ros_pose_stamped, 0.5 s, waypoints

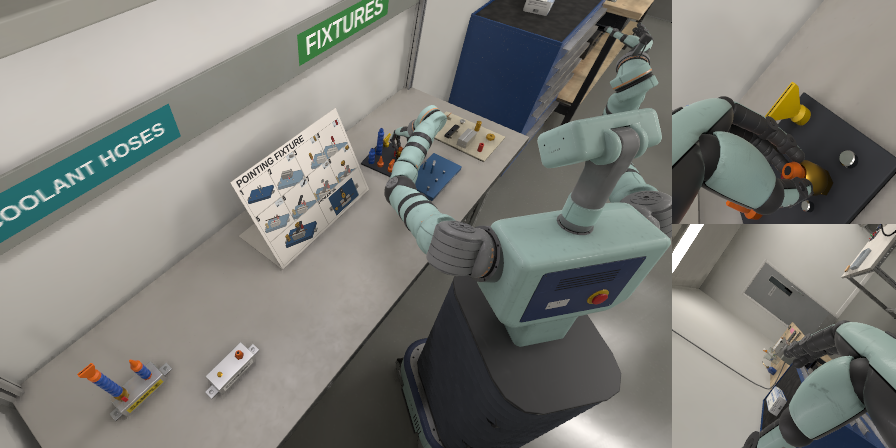R 502 -332 516, 98 8 17, 10 -99 -8, 81, tips 13 -10 103, 18 89 104, 3 90 105. L 675 144 52, 0 0 -100, -79 -62 0, 13, tips 13 -25 104, 21 -50 105, 5 -52 106. Base. Camera -357 584 982, 61 -12 -78, -19 -98 0
right_pose: {position: {x: 0.5021, y: -0.3315, z: 0.5155}, orientation: {x: -0.644, y: -0.002, z: -0.762, w: 0.064}}
right_gripper: {position: 0.0806}
right_thumb: {thumb_x: 0.0126, thumb_y: -0.0103, thumb_z: 0.1033}
right_index: {index_x: 0.0178, index_y: 0.0890, index_z: 0.1043}
right_middle: {middle_x: 0.0034, middle_y: 0.0896, middle_z: 0.1053}
left_pose: {position: {x: 0.6755, y: 0.1442, z: 0.0523}, orientation: {x: -0.899, y: 0.438, z: -0.001, w: 0.002}}
left_gripper: {position: 0.0132}
left_thumb: {thumb_x: 0.0128, thumb_y: -0.0252, thumb_z: 0.1044}
left_index: {index_x: 0.0207, index_y: -0.0497, index_z: 0.1051}
left_middle: {middle_x: 0.0047, middle_y: -0.0523, middle_z: 0.1060}
base: {forward: 0.0000, left: 0.0000, turn_left: 0.000}

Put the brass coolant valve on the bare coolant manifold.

right_pose: {position: {x: 0.5014, y: -0.3306, z: 0.5165}, orientation: {x: -0.644, y: -0.002, z: -0.763, w: 0.064}}
left_pose: {position: {x: 0.6760, y: 0.1453, z: 0.0533}, orientation: {x: -0.899, y: 0.438, z: -0.001, w: 0.002}}
left_gripper: {position: 0.0285}
left_thumb: {thumb_x: 0.0128, thumb_y: -0.0186, thumb_z: 0.1044}
left_index: {index_x: 0.0197, index_y: -0.0599, index_z: 0.1053}
left_middle: {middle_x: 0.0049, middle_y: -0.0600, middle_z: 0.1049}
base: {forward: -0.0002, left: 0.0001, turn_left: -0.001}
